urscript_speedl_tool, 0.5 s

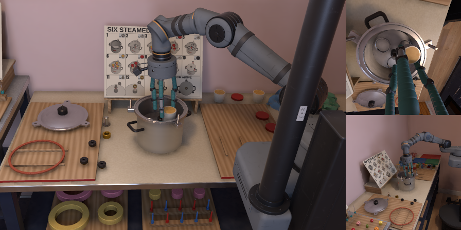R 11 700 1135, 8 100 -5, 81 -9 -58, 62. Base. Camera 864, 4 54 84, 100 -7 0

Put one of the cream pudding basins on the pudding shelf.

speedl(in_tool([0.000, -0.004, 0.051, 0.00, 0.00, 0.00]), a=5)
rq_move(141)
set_base([0.000, 0.000, 0.000])
